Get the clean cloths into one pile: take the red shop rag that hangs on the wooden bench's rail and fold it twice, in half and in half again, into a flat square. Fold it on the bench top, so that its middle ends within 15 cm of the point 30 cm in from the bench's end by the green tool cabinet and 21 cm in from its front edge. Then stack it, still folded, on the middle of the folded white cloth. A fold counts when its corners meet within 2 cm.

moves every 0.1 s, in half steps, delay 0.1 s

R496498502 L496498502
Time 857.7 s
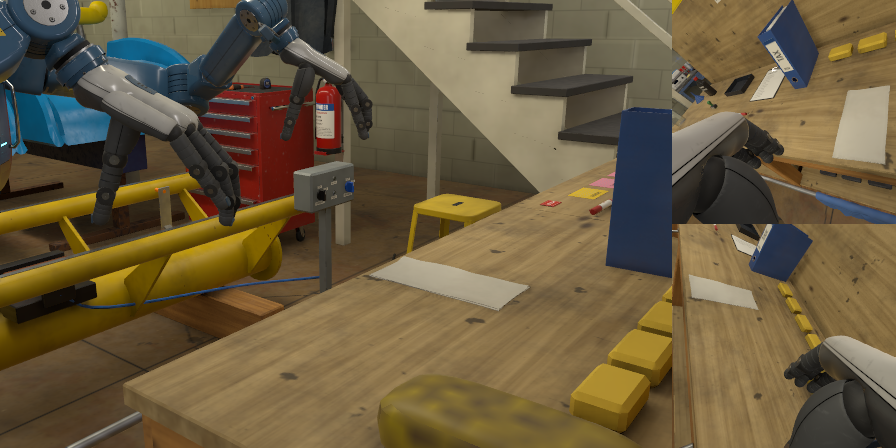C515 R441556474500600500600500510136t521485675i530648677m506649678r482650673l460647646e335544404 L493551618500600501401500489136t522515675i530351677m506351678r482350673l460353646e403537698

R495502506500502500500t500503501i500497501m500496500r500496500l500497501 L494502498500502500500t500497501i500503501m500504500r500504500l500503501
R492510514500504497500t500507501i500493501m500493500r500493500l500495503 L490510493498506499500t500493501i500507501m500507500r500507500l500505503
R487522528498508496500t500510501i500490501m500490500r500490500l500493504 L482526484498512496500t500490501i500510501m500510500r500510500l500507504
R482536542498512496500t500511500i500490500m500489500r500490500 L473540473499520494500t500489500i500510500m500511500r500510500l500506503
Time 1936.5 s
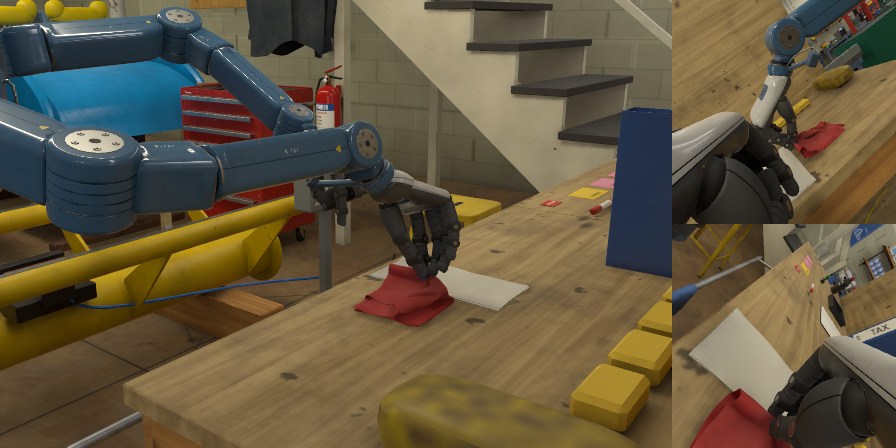C515 R540604552528594481568495573000t520559677i531575679m505568677r482570673l461573655e418543468 L503594605525590465446543572000t530437614i530426677m509438606r486443594l469445585e397503711

R540494544t503522492 L553502536500490497500
R538494542504498495500 L551502535500490497500
R536494543 L550502533500490497500
R535496540501498496500 L548500532500490497500
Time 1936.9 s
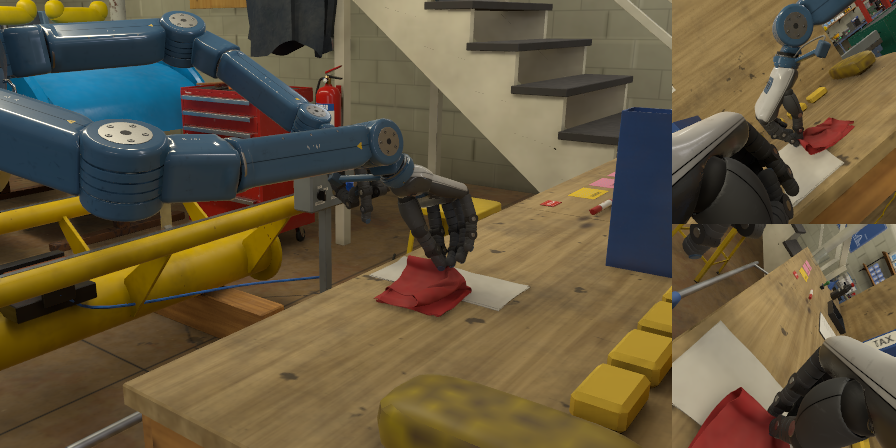C515 R550604562529594483566493575000t521559677i531574679m505568677r482570673l461573655e424543482 L516595614527590466441544568000t530437614i530426677m509438606r486443594l469445585e399505708

R534498539501498496500 L545500530500492497500
R531498535 L542500528501492498500
R527498531 L537502524501492498500
R523498529501500496500 L535500523500494497500
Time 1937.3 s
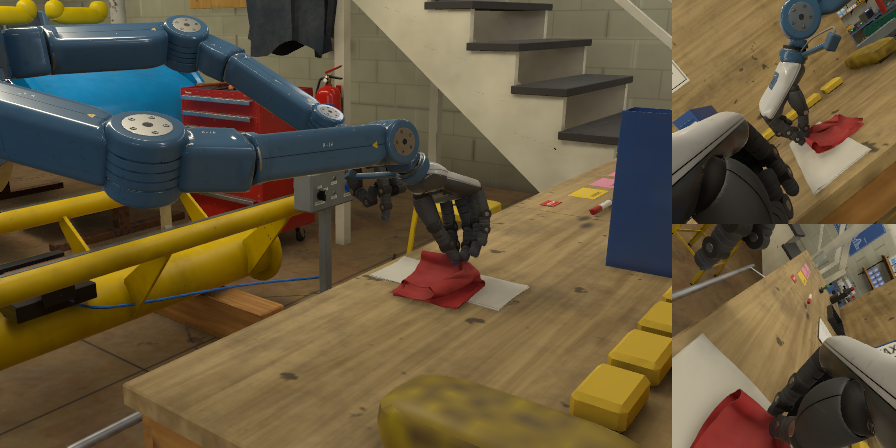C515 R557604570530594483565493575000t521559677i531574679m505568677r482570673l461573655e428542496 L526596620530590468438544565000t530437614i530426677m509438606r486443594l469445585e401508705

R520500527 L534500522500494497500
R519500526502498497500 L530498519501494498500
R512498521 L521498512
R506498512 L513498509501496498500
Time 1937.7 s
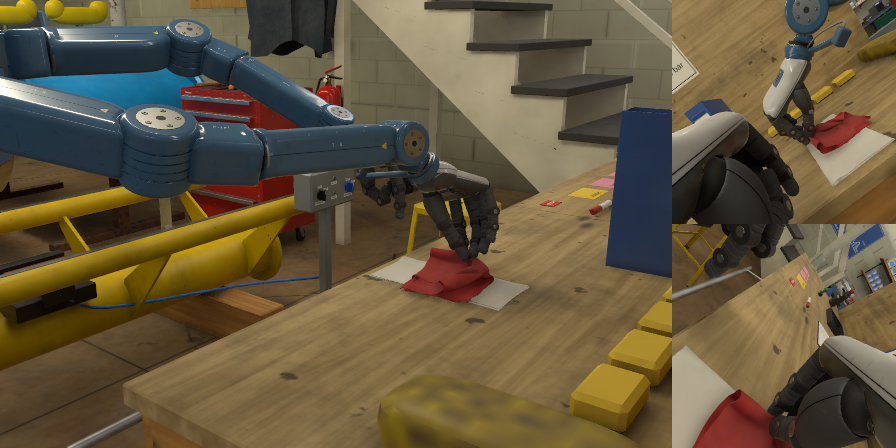C515 R563605577531594485565491576000t521559677i531574679m505568677r482570673l461573655e429541508 L534597625531590469436544562000t530437614i530426677m509438606r486443594l469445585e403510702

hold
R497496500t502517494i498487495m501498499
Rt502511497i498490497m501499500
L498498499
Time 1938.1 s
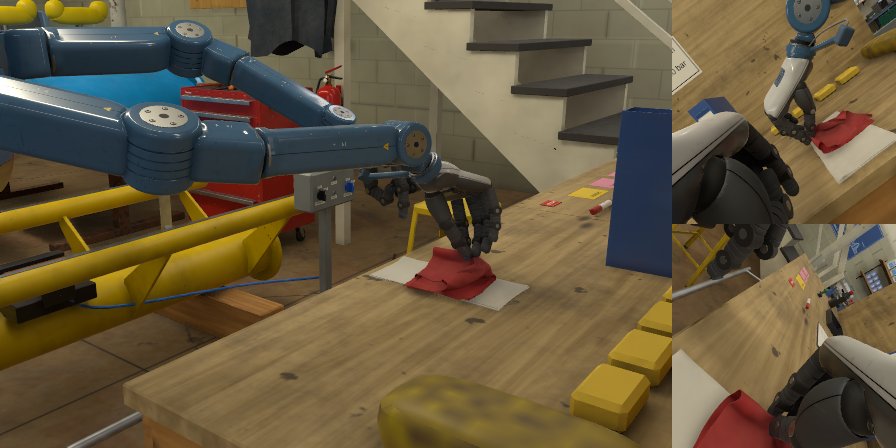C515 R564605578531594485565491576000t521558677i531575679m506568677r482570673l461573655e430541511 L535597626532590469435545562000t530437614i530426677m509438606r486443594l469445585e404511701

hold
hold
R497496500
R498496503
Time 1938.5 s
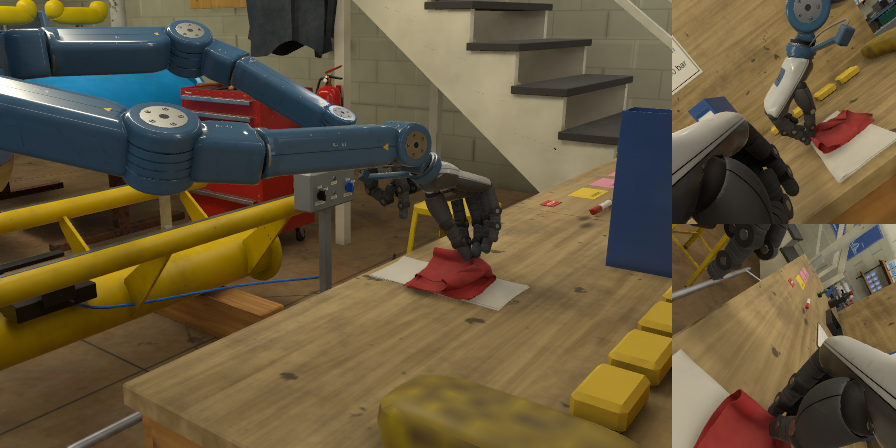C515 R564605578532594485564491576000t520558677i531575679m506568678r482570673l461573655e430541511 L535597626532590469435545562000t530437614i530426677m509438606r486443594l469445585e404511701

R500496507
R503496510
R503496512
R502496514t502513496i498489496m500498499
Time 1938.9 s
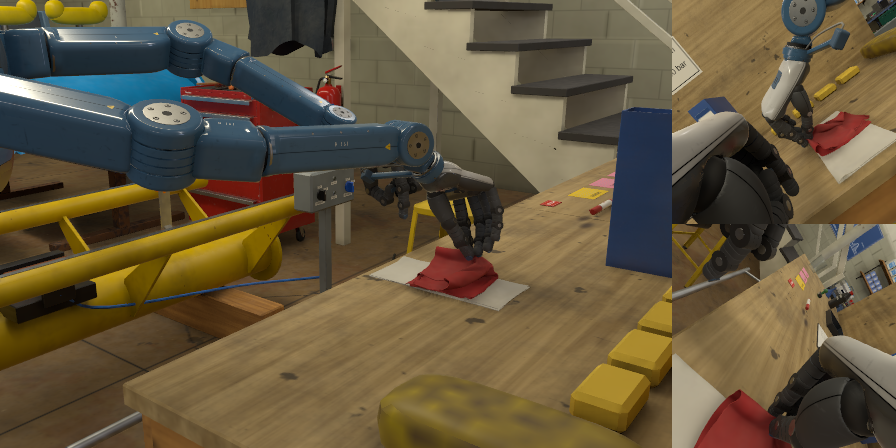C515 R565605580531594485564491576000t520558677i531575679m506568678r482570673l461573655e430540515 L535597626532590469435545562000t530437614i530426677m509438606r486443594l469445585e404511701

R501498508t502511496
R496496505t502512496
R492496497
R489498495
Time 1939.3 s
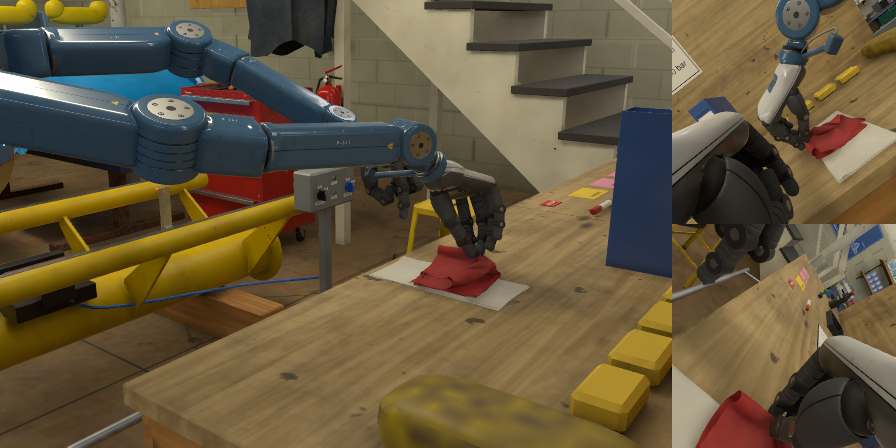C515 R567605582531594485565491576000t520558677i530575679m506568678r482570673l461573655e430539521 L535597626532590469435545562000t530437614i530426677m509438606r486443594l469445585e404511701

R489500492
R489500492
R487500491
R485502489
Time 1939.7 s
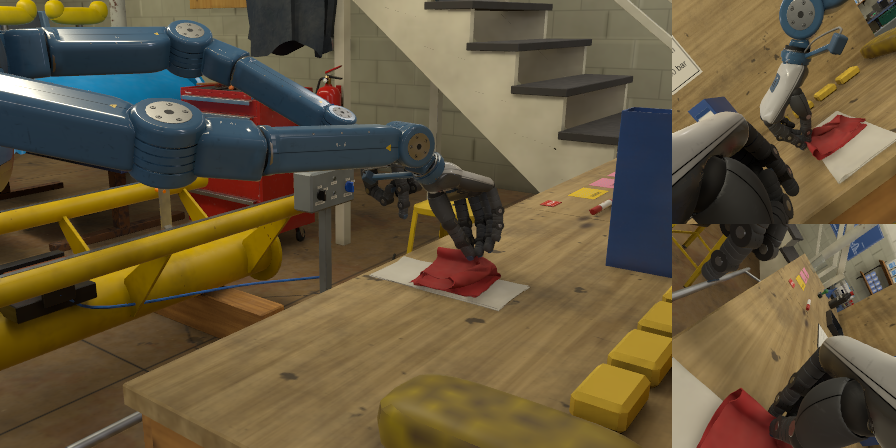C515 R566606581532594484565491576000t520558677i530575679m506568678r482570673l461573655e430540518 L535597626532590469435545562000t530437614i530426677m509438606r486443594l469445585e404511701

R485500489
R488500489
R491498491
R491498496
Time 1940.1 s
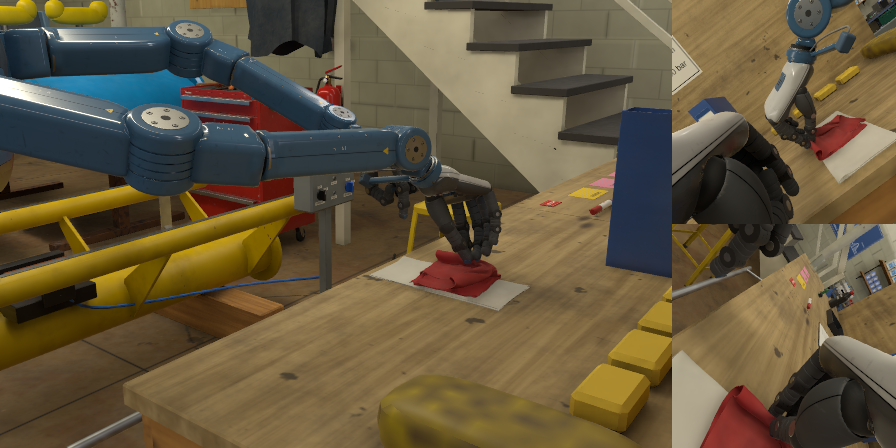C515 R564607579532593484565491576000t520558677i530575679m506568678r482570673l461573655e429542514 L535597626532589469435545562000t530437614i530426677m509438606r486443594l469445585e404511701

hold
hold
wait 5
R494496498499502502500
R494498495496502502500
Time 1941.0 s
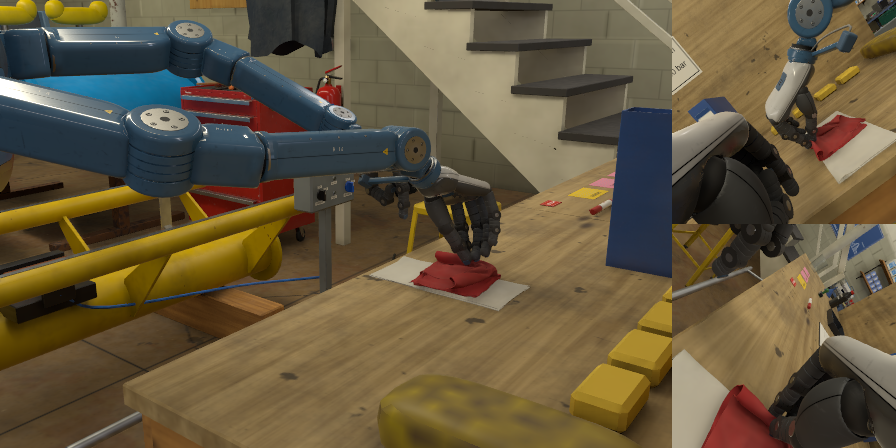C515 R564607579532594485565491576000t520558677i530575679m506569678r482570673l461573655e429542513 L535597626532590469435545562000t530437614i530426677m509438606r486443594l469445585e404511701

R492498494495502504500
R489498495493504507500
R489498495490506510500
R489500492489506509500
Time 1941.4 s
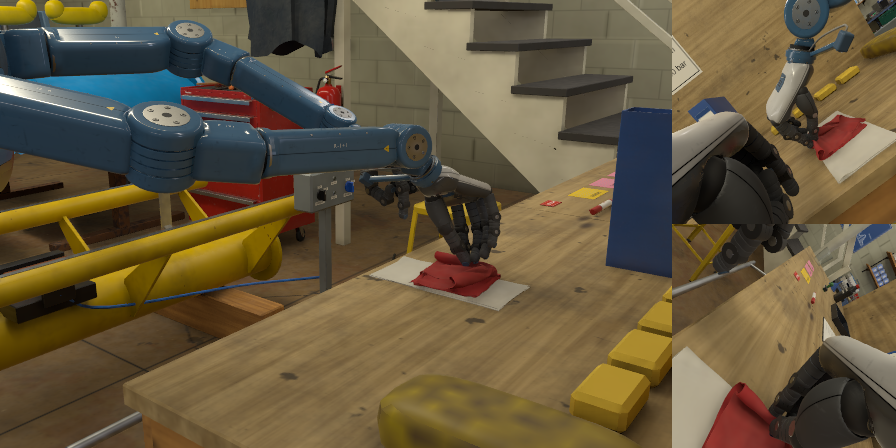C515 R563608578528594480566496575000t520558677i530575679m506569678r482570673l461573655e430540516 L535597626532590469435545562000t530437614i530426677m509438606r486443594l469445585e404511701

R486502492490504507500t503514496i499488496
R487500491491504506500t502512496i499489496
R490498493495502504500
R491500496
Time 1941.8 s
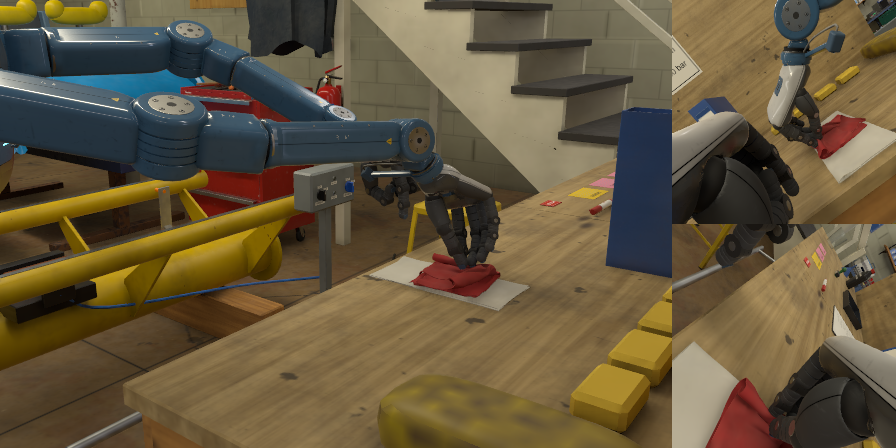C515 R562609576521594473569505572000t520558677i531575679m506569678r482570673l461573655e430537522 L535597626532590469435545562000t530437614i530426677m509438606r486443594l469445585e404511701

R491502496t502511497
R491502496
R491500496
hold
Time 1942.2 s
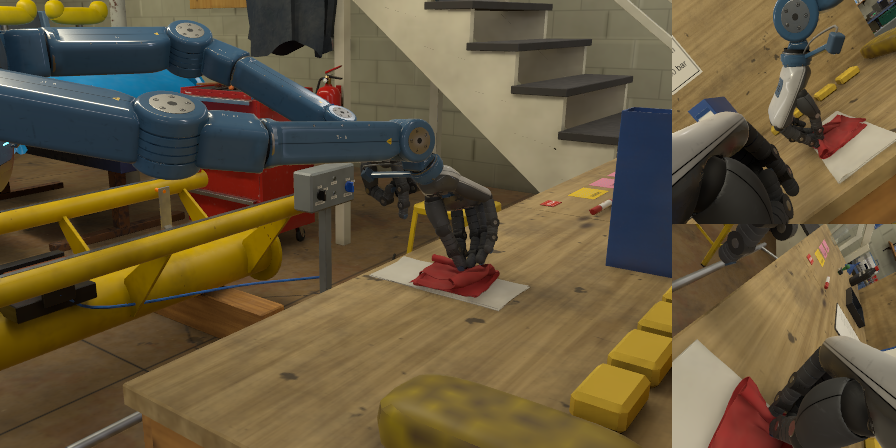C515 R561610576520594472569507572000t520559677i531575679m506569678r482570673l461573655e430538523 L535597626532590469435545562000t530437614i530426677m509438606r486443594l469445585e404511701

R492498497
hold
hold
hold
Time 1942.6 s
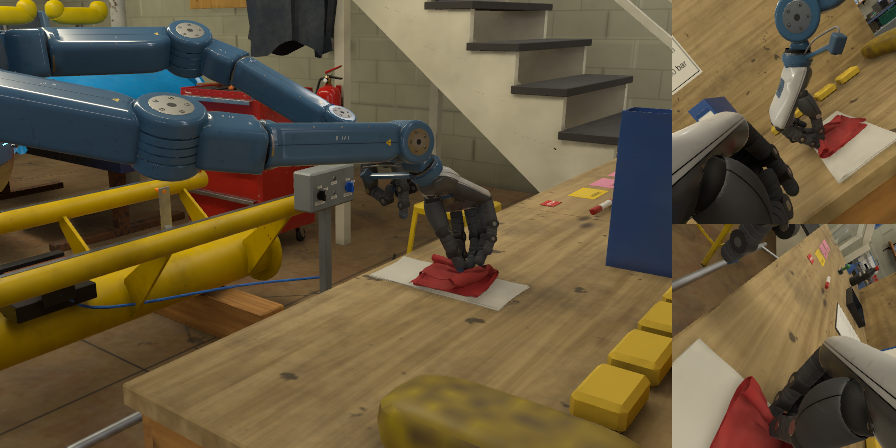C515 R561610576520594472569507572000t520559677i531575679m506569678r482570673l461573655e430538522 L535597626532590469435545562000t530437614i530426677m509438606r486443594l469445585e404511701

hold
hold
R492496494
R490496493
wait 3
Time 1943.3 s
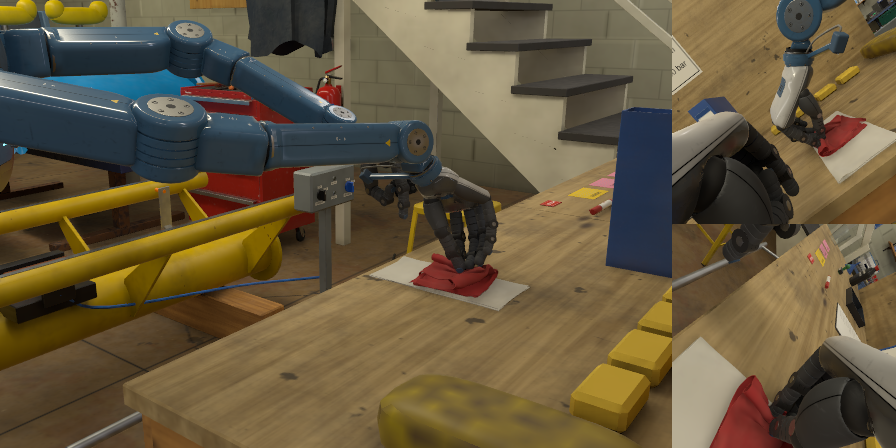C515 R560610575521594472569506572000t520559677i531575679m506569678r482570673l461573655e430538520 L535597626532590469435545562000t530437614i530426677m509438606r486443594l469445585e404511701

R492494497499500502500t502510497i499490497m500499499r500501500l500501500
R492492497498502503500t502500498i499499499m500508500r499509501l499509501
R491490496t501486499i499514500m500519501r500521501l500515501
R489492495497502500500t502486499i499522499m500522501r500525500l499521500
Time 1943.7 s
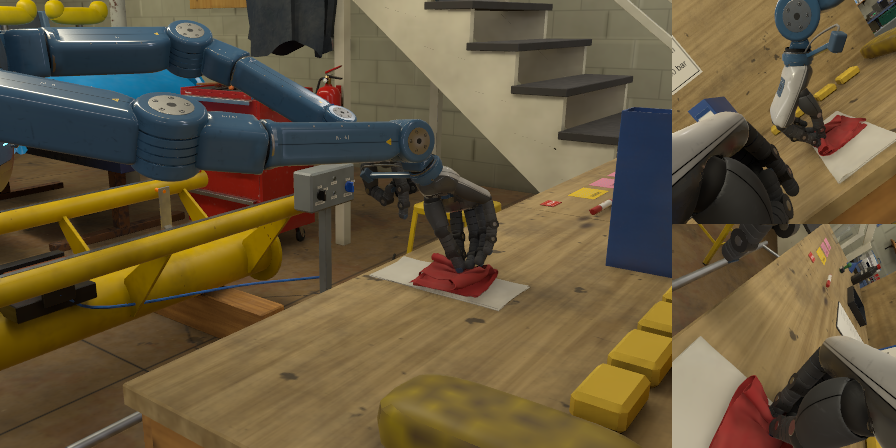C515 R560610575519594471570508571000t520557677i531574679m506570677r482572673l461575655e430538522 L535597626532590469435545562000t530437614i530426677m509438606r486443594l469445585e404511701

R489492492496502502500t501480500i500521499m500514499r501519500l499518499
R489492495i500516498m500512499r500509499l500512499
R491492496498500503500t500492500i500505499l501507500
R490496493t500498500i500501500l501503500
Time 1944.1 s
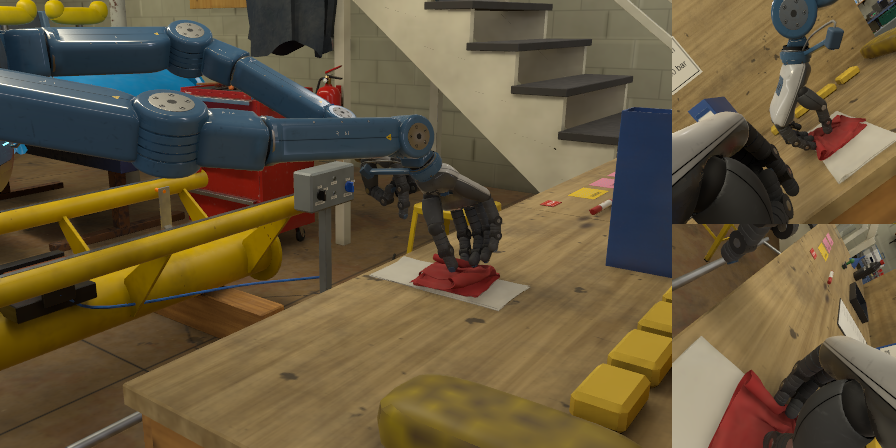C515 R559609574518593469570510571035t521538676i530596678m506592677r482597673l460598655e430537521 L535597626532590469435545562000t530437614i530426677m509438606r486443594l469445585e404511701

R488494496499502502500r500501500
R489496492496502502500
R489494495
R489494495
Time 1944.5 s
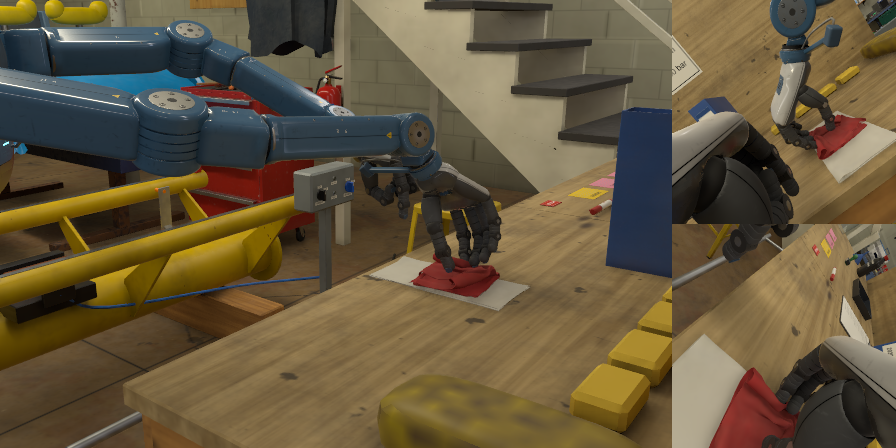C515 R558609573515593467570513570041t521536676i530598678m506597677r482598673l461601655e430536522 L535597626532590469435545562000t530437614i530426677m509438606r486443594l469445585e404511701

R490496490
R487496493
R489496495e501494513
R492496494
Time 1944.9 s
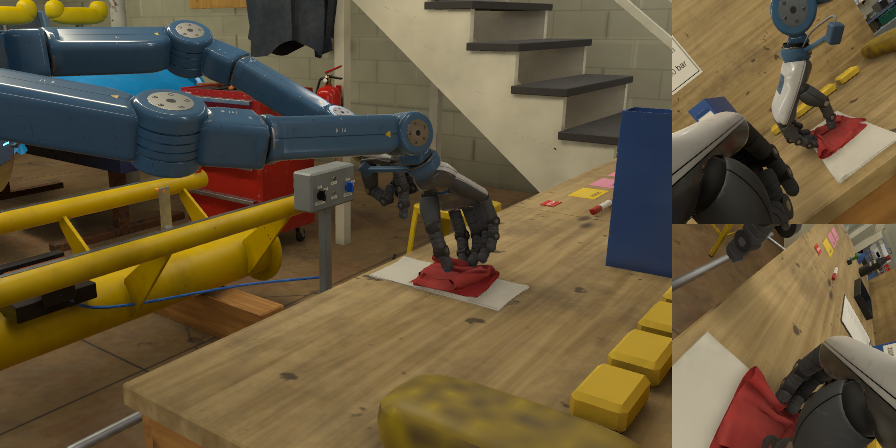C515 R557609572515593466570514570041t521536676i530598678m506597677r482598673l461601655e430536520 L535597626532590469435545562000t530437614i530426677m509438606r486443594l469445585e404511701

hold
hold
hold
R494492498
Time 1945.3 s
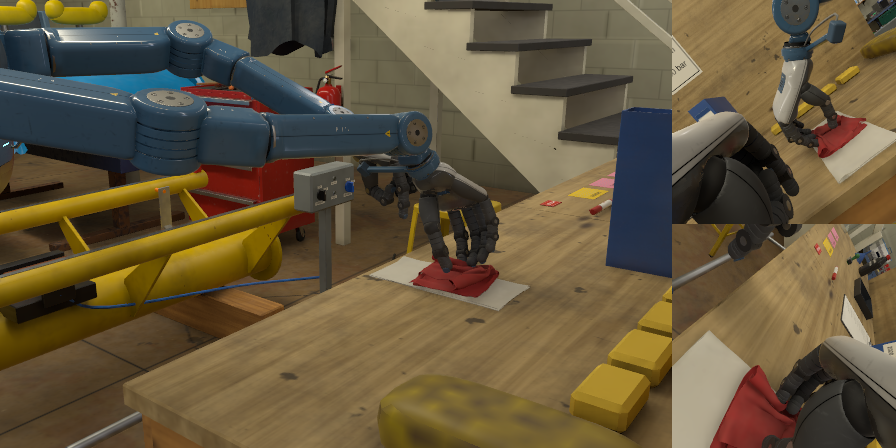C515 R557609572515593467570514570041t521536676i530598678m506597677r482598673l461601655e431535518 L535597626532590469435545562000t530437614i530426677m509438606r486443594l469445585e404511701

R496488499
R496482499
R496476499
R496468492
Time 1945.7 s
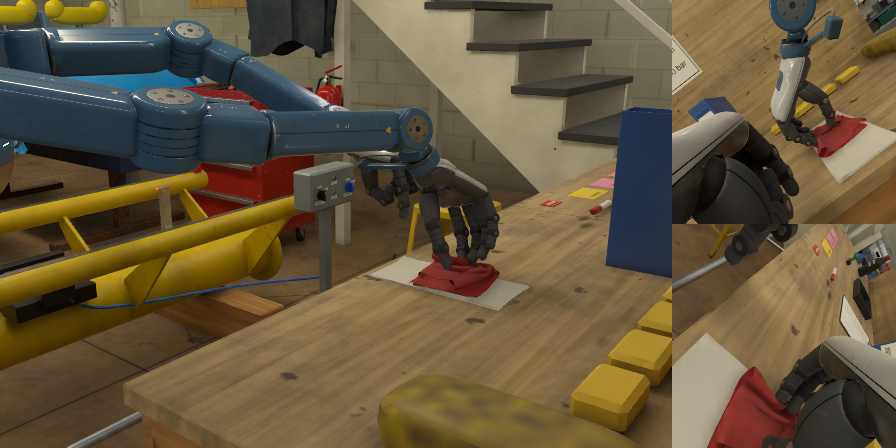C515 R557606572515593467570514570041t521536676i530598678m506597677r482598673l461601655e431535518 L535597626532590469435545562000t530437614i530426677m509438606r486443594l469445585e404511701

R493462485501500498500
R489464470505502496500
R483472451509504491500
R477488432514506488500e482536398
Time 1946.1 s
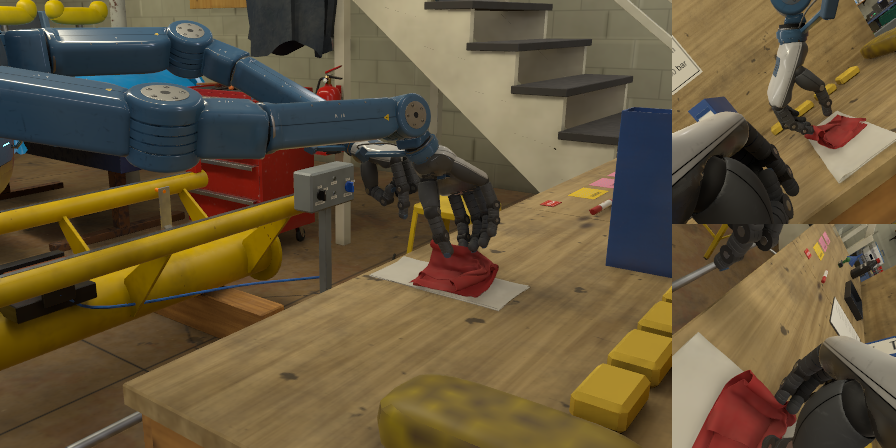C515 R556599568518593468571510569041t521536676i530598678m506597677r482598673l461601655e431533511 L535597626532589469435545562000t530437614i530426677m509438606r486443594l469445585e404511701

R474498417518508486500e470550387
R473502411521508485500e460552388
R473504411519508484500e456542394
R472506416518508486500
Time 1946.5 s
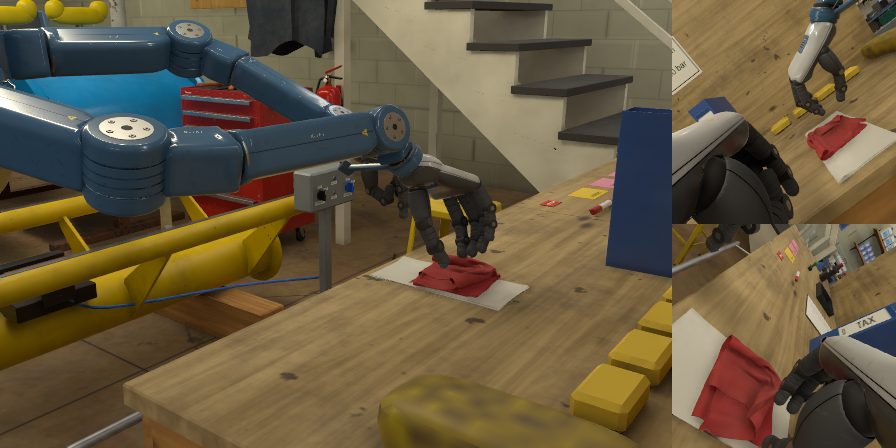C515 R552599552528594479575492566041t521536676i530598678m506597677r482598673l461601655e425541483 L535597626532590469435545562000t530437614i530426677m509438606r486443594l469445585e404511701

R475506425518508486500
R481506444513506489500
R487504463508504496500
R494500484504502498500
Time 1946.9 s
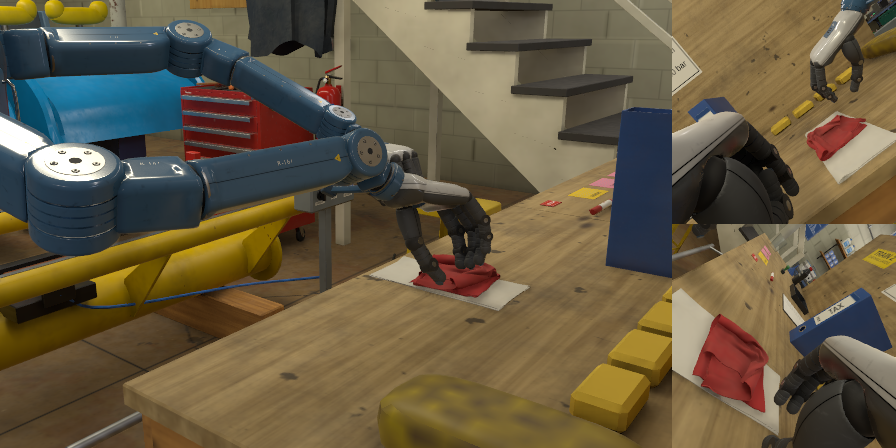C515 R548600538537592488577478560041t521536676i530597678m506597677r482598673l461601655e414548463 L535597626532590469435545562000t530437614i530426677m509438606r486443594l469445585e404511701

R496500495 L498498503
hold
hold
R497496500
hold
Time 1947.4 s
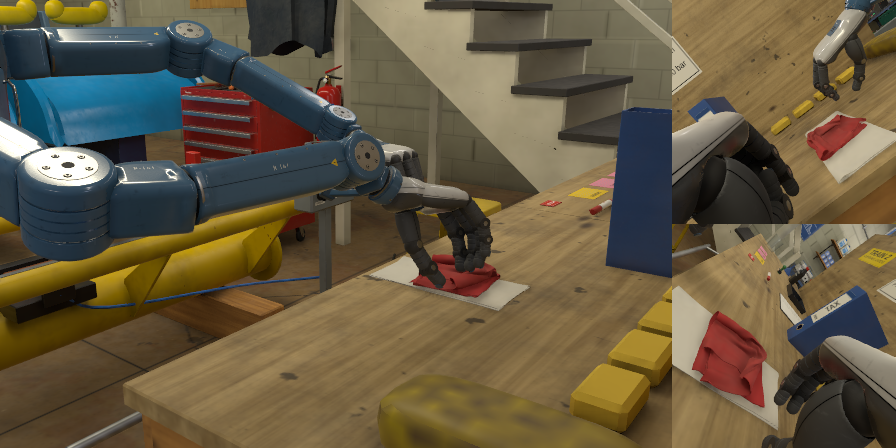C515 R548600536537592488577477560041t521536676i530597678m506597677r482598673l461601655e413549460 L535597626532590469435545562000t530437614i530426677m509438606r486443594l469445585e404511701

R499498502 L497498500
R499498504
hold
R499496502
hold
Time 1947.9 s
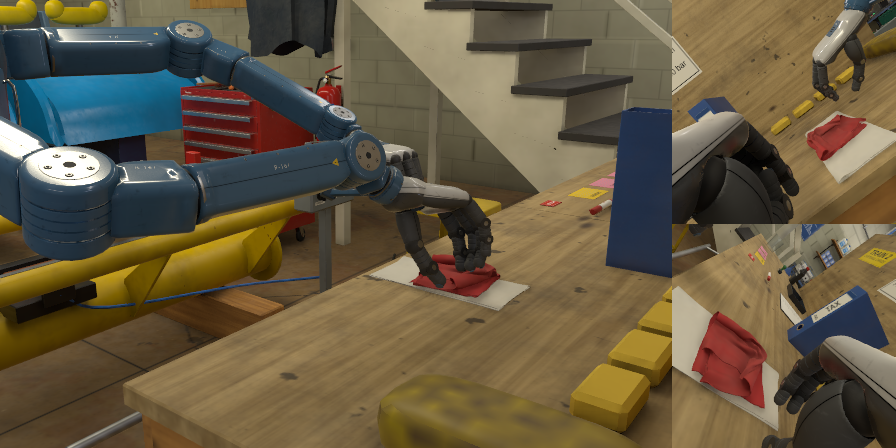C515 R548600537537592488577477560041t521536676i530597678m506597677r482598673l461601655e413549461 L535597626532590469435545562000t530437614i530426677m509438606r486443594l469445585e404511701

hold
R494498508503498500500t500502501i500496500m500498501r500497500l500497500 L502498494
R492498519504494498500t500506501i500493500m500494501r500493500l500493500 L508500486500498500500
R489498532508490496500t500509500i500490500m500491500r500490500l500490500 L514504473498496499500
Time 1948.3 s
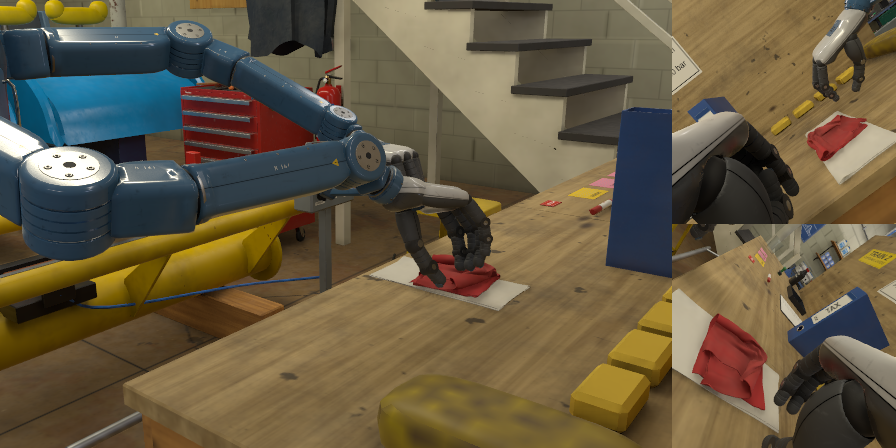C515 R548600538537592490576476560038t522537677i530595678m506596678r482597673l461599655e413549461 L536597625532590469435545562000t530437614i530426677m509438606r486443594l469445585e404511701

R487500542511486495500t500506500i500494500m500494500r500495500l500494500 L520506465498494499500
R485502551514484495500t500506500i500494500m500494500r500495500l501495500 L525508459500492500500
R485500556516482494500t500505500m500495500r500496500l501497500 L527508455501492498500
R483500554517482493500t500503499i500497499m500498499 L527510455500492497500
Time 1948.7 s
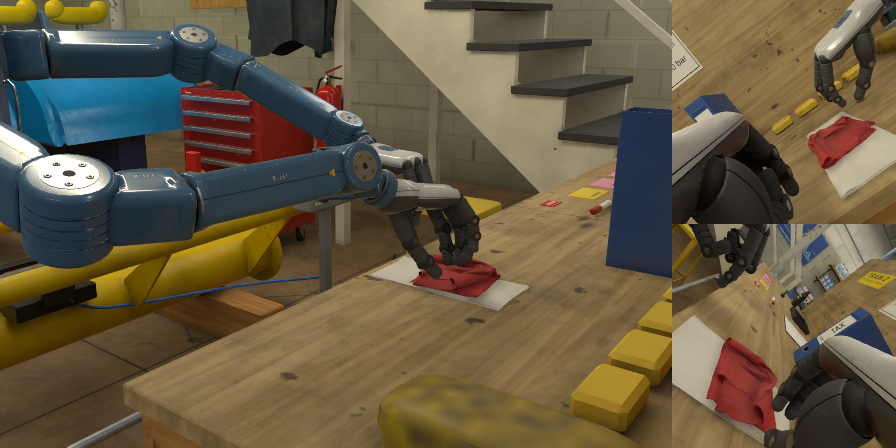C515 R546601548541591502568468566021t522545677i530586678m506587678r482588673l461590655e412551461 L542599618533589470432545558000t530437614i530426677m509438606r486443594l469445585e408514694

R483502554517482493500t500509497i500494498m500497499e504512515 L527510455500492497500
R484502557516482494500t500501500i500499500m500499500 L528508454500492497500
R485500556515482493500i500501501 L527506455500492497500
R487502549514484495500 L524510460500492497500
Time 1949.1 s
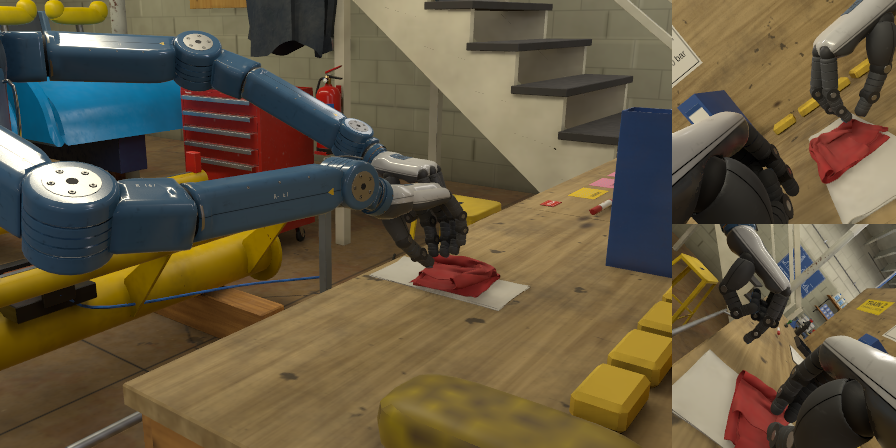C515 R543601561544588518557457570012t522551676i530583678m506584678r482585673l461589655e412554462 L549602608535589471429545554000t530437614i530426677m509438606r486443594l469445585e413517682

R490506545512488497500 L521512464500494497500
R495510538508492499500 L516512467500496497500
R498516530504496498500 L511514471
R500514524 L508516479
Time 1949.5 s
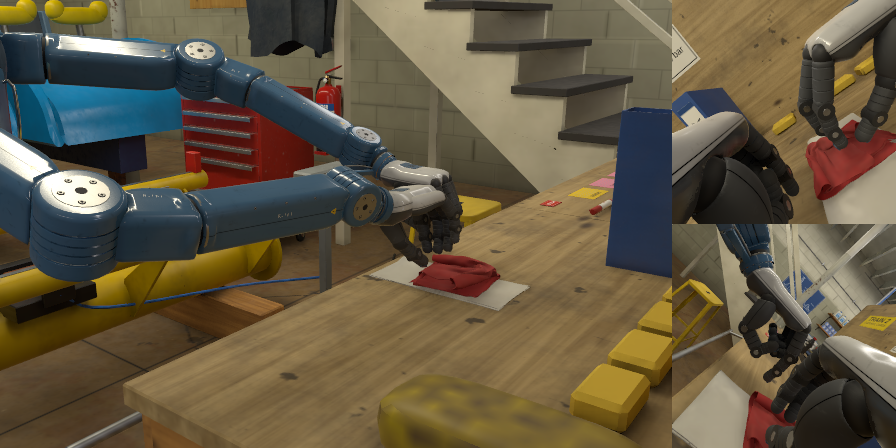C515 R542604570544586528550451572015t522548677i530584678m506584678r482585673l461589655e412558467 L554605600536589472428546552000t530437614i530426677m509438606r486443594l469445585e416522672

R499514519 L506512482
R498508513 L502508487
R497504510 L499506492
hold
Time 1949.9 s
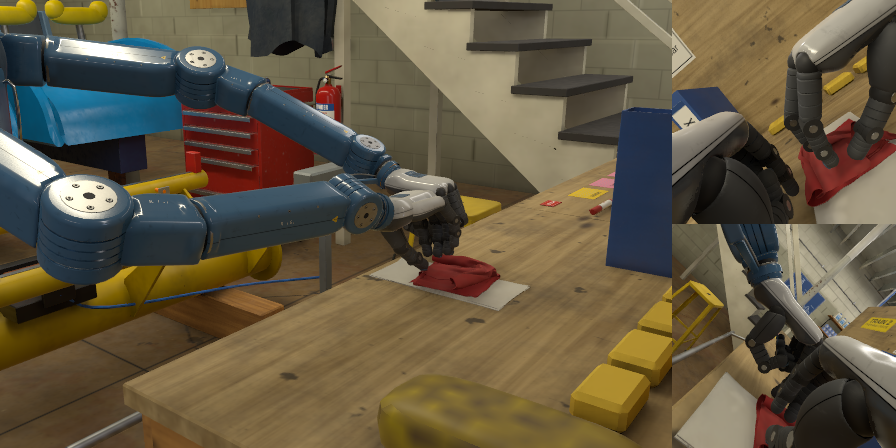C515 R543607574544585528550451571015t522548677i530584678m506584678r482585673l461589655e413560470 L556609596537589472428546552000t530437614i530426677m509438606r486443594l469445585e417526665

hold
R496498502 L496496502
hold
hold
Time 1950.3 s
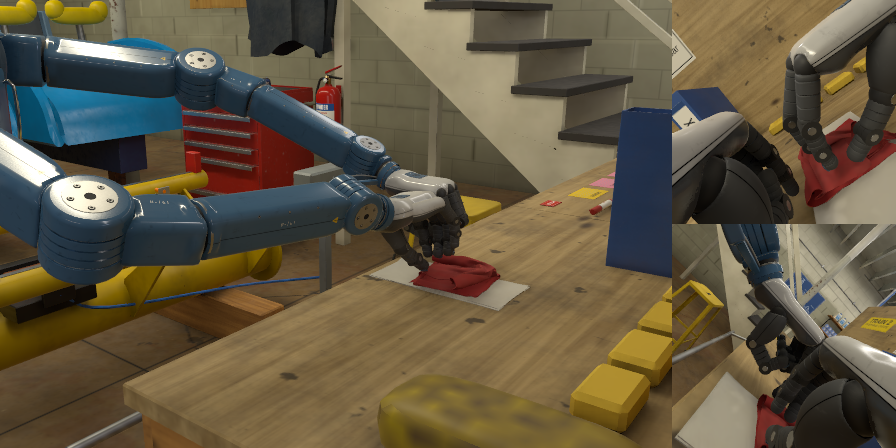C515 R543607574544585528550451571015t522548677i530584678m506584678r482585673l461589655e413560471 L556609596537589472428546552000t530437614i530426677m509438606r486443594l469445585e417527665

hold
L494500501
L494502498
R496498505 L494506498
R496500505 L492508497
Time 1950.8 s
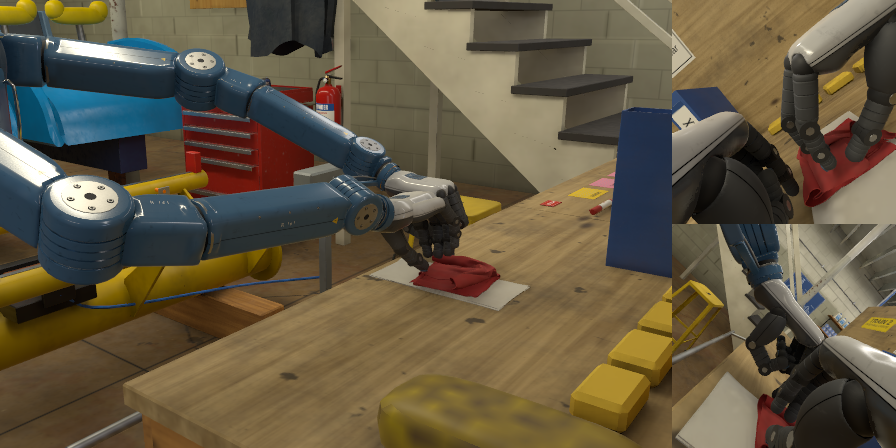C515 R543608574544585528550451571015t522548677i530584678m506584678r482585673l461589655e413560471 L556609595537589472428546552000t530437614i530426677m509438606r486443594l469445585e417527665

R496500505 L490510497
R496500505 L490510497
R496500505 L491508496
R495500504 L491506496
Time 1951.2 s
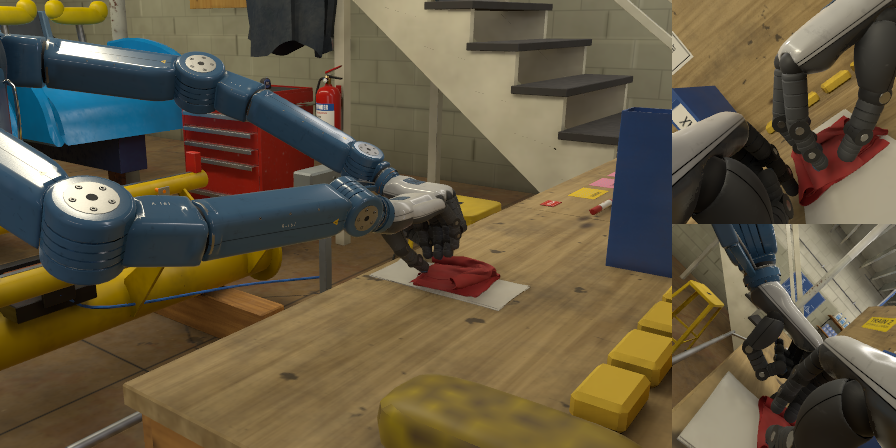C515 R543608575544585528550451571015t522548677i530584678m506584678r482585673l461589655e413561472 L555612595537589473428546552000t530437614i530426677m509438606r486443594l469445585e417529665

R496500502 L491504496
R496500502 L491502496
R496500502 L491502496
L491502496
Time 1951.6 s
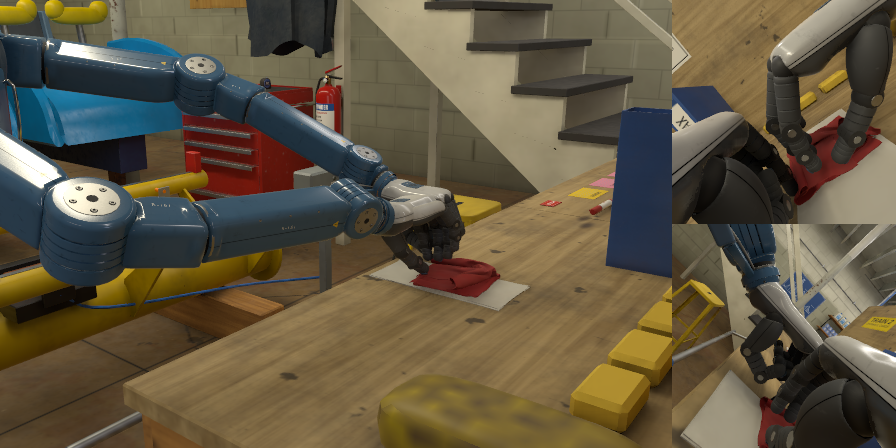C515 R543609575544585528550451571015t522548677i530584678m506584678r482585673l461589655e413561472 L554613593537589472428546552000t530437614i530426677m509438606r486443594l469445585e416530665

R496498502 L492502497
R496498502
L493502500
hold
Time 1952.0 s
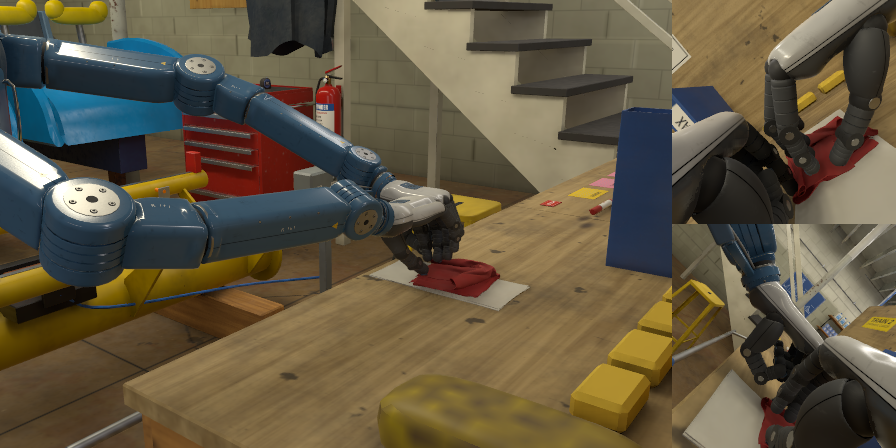C515 R543610575544585528550451571015t522548677i530584678m506584678r482585673l461589655e413562472 L553614592537589472428546552000t530437614i530426677m509438606r486443594l469445585e416530665

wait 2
R496498502
R494498501t499500500
R493498500
R492498497t500499500
R492500497
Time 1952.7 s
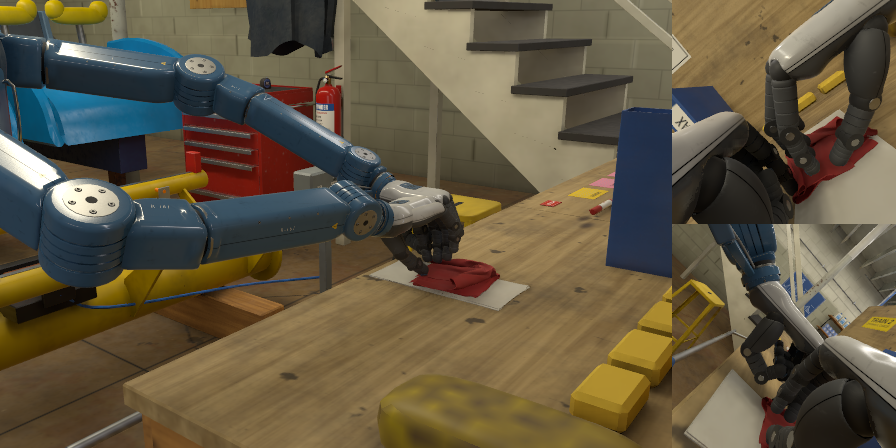C515 R543610575544585528550451571014t521549677i530584678m506584678r482585673l461589655e413562472 L553614592537589472428547552000t530437614i530425677m509438606r486443594l469445585e416530665

R492498494e502500504
R492498494e503498502
R492496494
Rt500497500
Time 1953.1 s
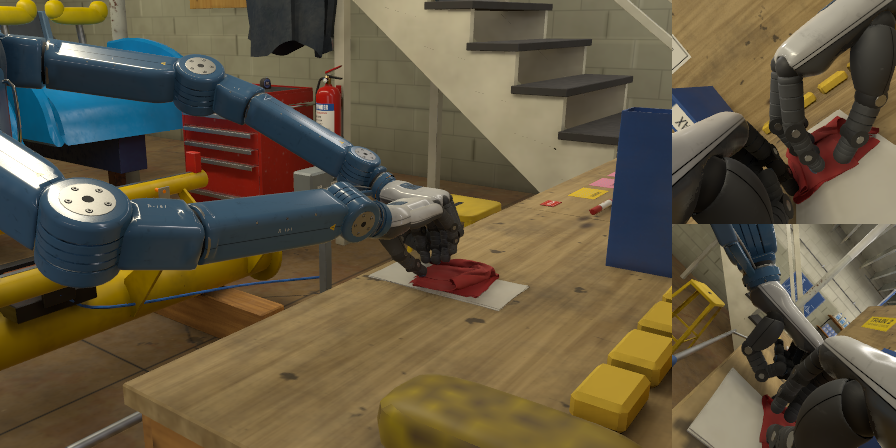C515 R542610573544585528550451571014t521550676i530584678m506584678r482585673l461589655e412561470 L553614592537589472428547552000t530437614i530425677m509438606r486443594l469445585e416531665

R494498498
R494498501
hold
Rt500497501
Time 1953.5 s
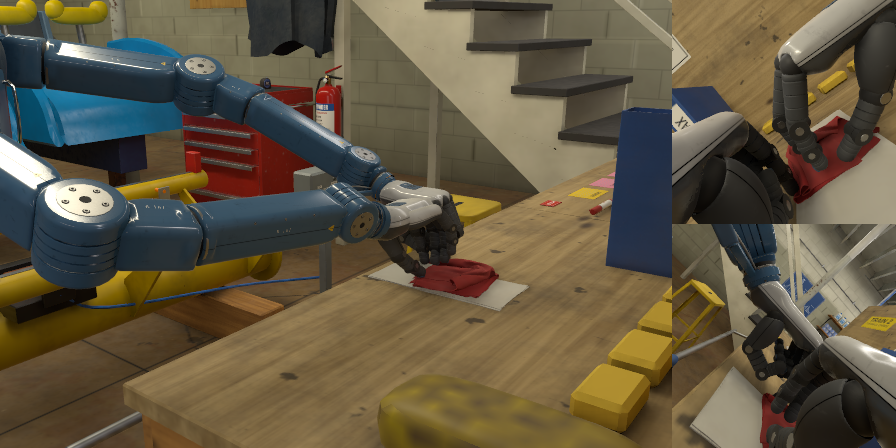C515 R541610573544585528550451571014t521549676i530584678m506584678r482585673l461589655e412561469 L553614592537589472428547552000t530437614i530425677m509438606r486443594l469445585e416531665

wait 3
R496498499
R494498498t501497501
R494496495
R492496494
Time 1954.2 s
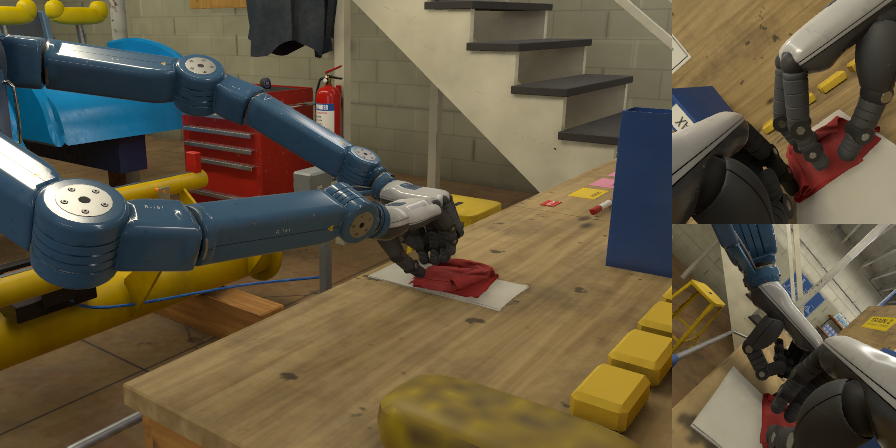C515 R541610572544585528550451571014t521549676i530584678m506584678r482585673l461589655e412561469 L553614592537589472428547552000t530437614i530425677m509438606r486443594l469445585e416531665

R492498494t500497501
R492498494
R492498494
R494498495
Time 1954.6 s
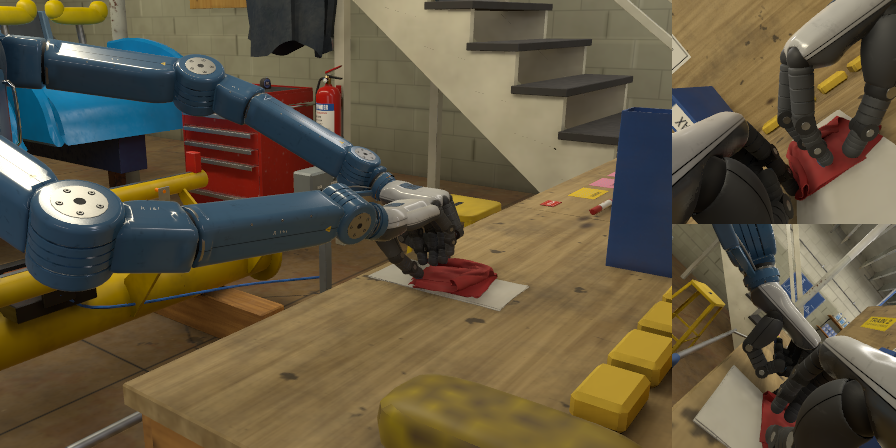C515 R540610571544585528550451571015t522548677i530584678m506584678r482585673l461589655e411561467 L553614592537589472428547552000t530437614i530425677m509438606r486443594l469445585e416531665

R495498496
R494498498
Rt499497501
R494498501
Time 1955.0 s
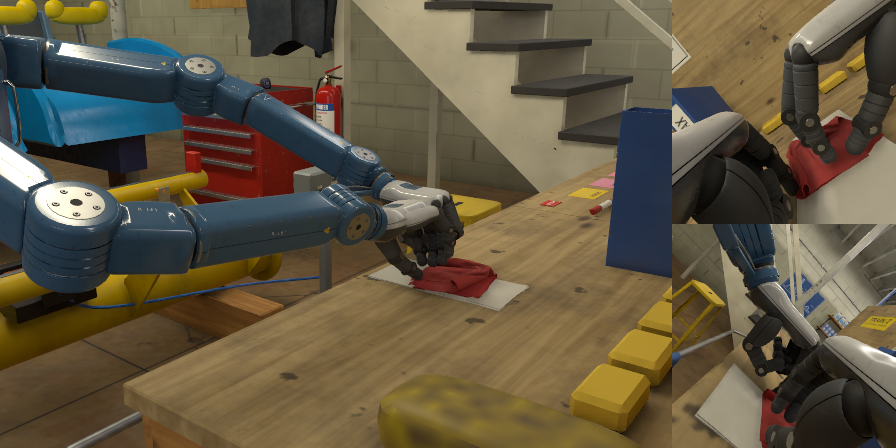C515 R539610569544585528550451571015t522549677i530584678m506584678r482585673l461589655e410561466 L553614592537589472428547552000t530437614i530425677m509438606r486443594l469445585e416531665

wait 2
Rt500496501
hold
L496500502
L496496505
L497492508
L496488509
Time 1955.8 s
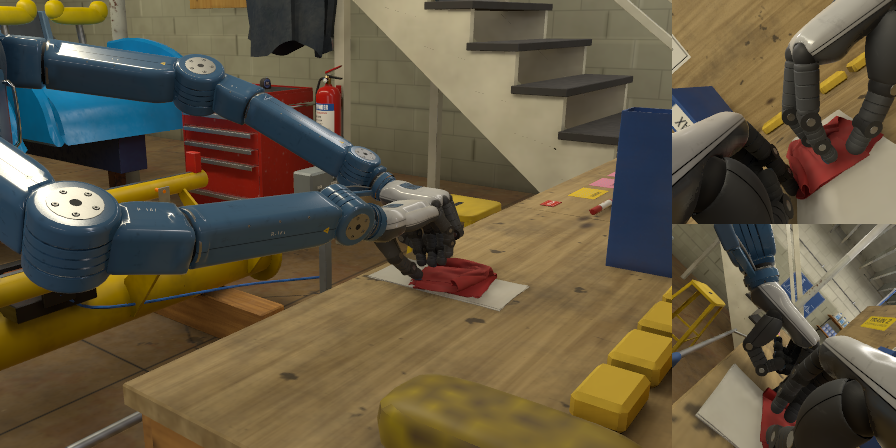C515 R539610569544585528550451571014t521549677i530584678m506584678r482585673l461589655e410561466 L553614592537589472428546552000t530437614i530426677m509438606r486443594l469445585e416530666

L496482509
L495482511
L493484510
Rt500496501 L493486507
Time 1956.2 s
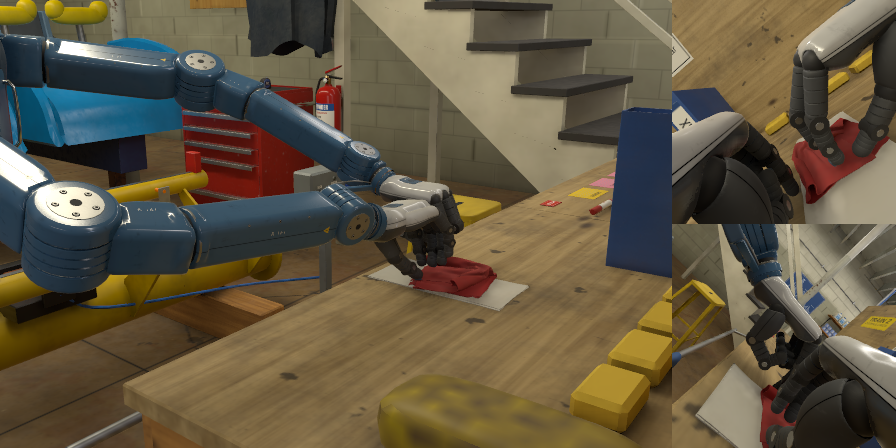C515 R539610569544585528550451571015t521549677i530584678m506584678r482585673l461589655e410561466 L553611594537589473428546552000t530437614i530426677m509438606r486443594l469445585e416528668

L495486504
Rt500495501 L496490502
hold
hold
